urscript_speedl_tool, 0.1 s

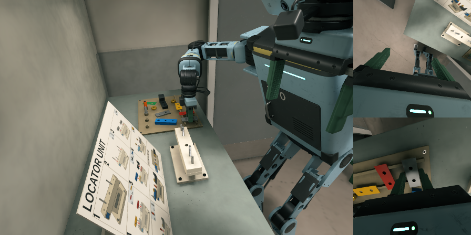R 35 522 869, 0 100 1, 17 1 -99, 37. L 194 168 300, 0 100 0, -36 0 93, 110. Base. Camera 1407, -3 51 86, 100 5 0

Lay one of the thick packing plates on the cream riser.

speedl(in_tool([0.000, 0.000, 0.000, 0.00, 0.00, 0.00]), a=5) # right
rq_move(249) # right
speedl(in_tool([0.000, 0.000, 0.000, 0.00, 0.00, 0.00]), a=5) # left
rq_move(0) # left
set_base([0.000, 0.000, 0.00])
